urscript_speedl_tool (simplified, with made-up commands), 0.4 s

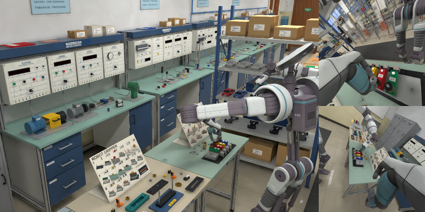R 881 785 2517, 0 100 0, -93 0 -36, 22, tips 24 29 133, 25 88 135, 9 54 92. L 443 1050 2156, 1 100 1, -98 1 -18, 8, tips 22 -37 153, 24 -77 155, 9 -55 78. Base. Camera 1169, 0 34 94, 100 0 0

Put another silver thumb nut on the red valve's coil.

right: speedl(in_tool([0.000, 0.000, 0.000, 0.00, 0.00, 0.00]), a=5)
right: rq_move(208)
right: set_thumb([0.000, 0.000, 0.000])
right: set_index([0.000, 0.000, 0.000])
right: set_middle([0.000, 0.000, 0.000])
left: speedl(in_tool([0.000, 0.001, 0.000, 0.00, 0.00, 0.00]), a=5)
left: rq_move(230)
left: set_thumb([-0.006, 0.051, 0.013])
left: set_index([-0.010, -0.049, 0.016])
left: set_middle([0.000, 0.000, 0.000])
set_base([0.000, 0.000, 0.000])
